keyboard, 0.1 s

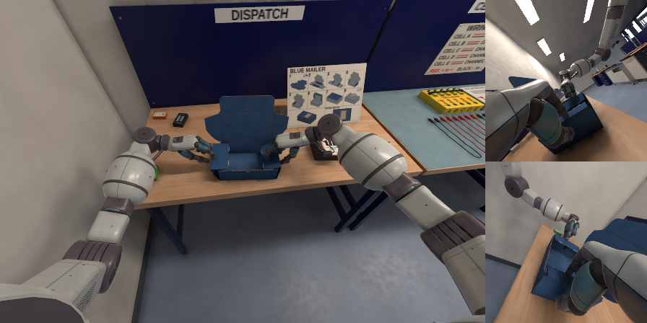R 141 629 558, -30 95 6, -94 -30 14, 28, tips 21 25 152, 22 92 154, 9 54 85. L -144 619 557, 67 75 3, -75 67 -3, 9, tips 22 -37 153, 23 -79 155, 8 -54 93. Base. Camera 695, 0 76 65, 100 0 0

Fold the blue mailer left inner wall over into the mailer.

R> a1 f1 w2 q3 x5 L> x9
